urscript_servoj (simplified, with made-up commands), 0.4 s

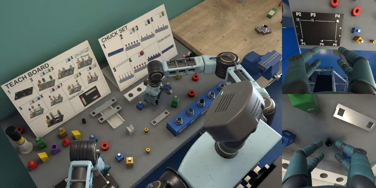R joints 76 34 -86 91 78 -87 -55, 497 -123 34, 0 0 -100, -38 93 0, 29, tips 19 -22 131, 19 23 131, -19 23 131, -19 -21 131. L joints 35 108 -21 138 -70 88 -49, 305 331 191, 0 0 -100, 3 -100 0, 44, tips 19 30 131, 19 -30 131, -19 -30 131, -19 30 131. Torso joints 725. Base. Camera -24 393 1119, 44 -37 -82, -64 -77 0
right: servoj([1.3314, 0.5876, -1.4965, 1.5884, 1.3690, -1.5120, -0.9584])
right: rq_move(189)
right: set_thumb([0.019, -0.022, 0.131])
right: set_index([0.019, 0.023, 0.131])
right: set_middle([-0.019, 0.023, 0.131])
right: set_ring([-0.019, -0.021, 0.131])
left: servoj([0.6036, 1.8872, -0.3750, 2.4048, -1.2140, 1.5417, -0.8574])
left: rq_move(155)
left: set_thumb([0.019, 0.030, 0.131])
left: set_index([0.019, -0.030, 0.131])
left: set_middle([-0.019, -0.030, 0.131])
left: set_ring([-0.019, 0.030, 0.131])
set_torso([0.725])
set_base([0.000, 0.000, 0.0000])

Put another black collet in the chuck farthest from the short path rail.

right: servoj([1.3239, 0.5876, -1.5004, 1.5865, 1.3621, -1.5039, -0.9591])
right: rq_move(215)
right: set_thumb([0.019, -0.016, 0.131])
right: set_index([0.019, 0.017, 0.131])
right: set_middle([-0.019, 0.017, 0.131])
right: set_ring([-0.019, -0.013, 0.131])
left: rq_move(154)
set_base([0.000, 0.000, -0.0001])
